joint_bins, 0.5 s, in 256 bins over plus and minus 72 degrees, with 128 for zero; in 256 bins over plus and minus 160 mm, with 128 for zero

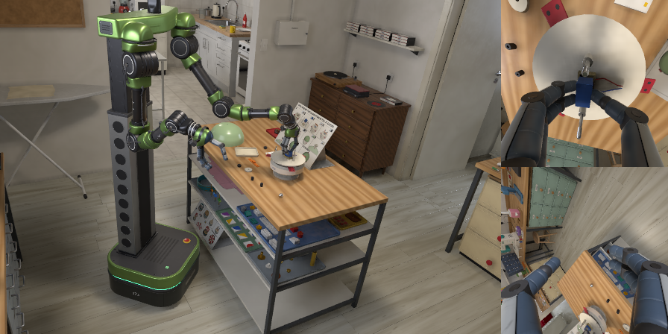R joints 27 -10 141 26 -55 154, 505 -362 325, 62 -12 -78, -78 -1 -62, 72, tips 0 -45 145, 12 44 147, -12 44 147. L joints 1 33 69 -26 -76 -125, 704 263 144, 1 -11 -99, 59 80 -8, 15, tips 0 15 143, 12 -17 146, -12 -17 146. Torso joints 717. Base. Camera 1009 -1755 1093, -22 86 -47, 95 29 9

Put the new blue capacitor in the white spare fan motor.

128 128 128 128 128 128 147 128 128 128 128 128 128 128 128 128 129 126 130 129 130 128 1 128 128 128 128 128 128 128 128 128 128 128 128 128
